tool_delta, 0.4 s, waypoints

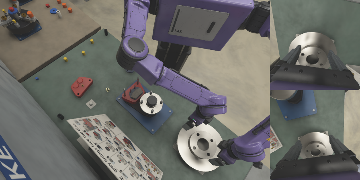R 302 738 211, 0 100 1, 71 -1 70, 94. L 417 781 68, 0 100 0, -71 0 -70, 92. Base. Camera 888, 4 90 44, 100 -5 0

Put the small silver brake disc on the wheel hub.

R456485548500499500500 L500500512 B500500500
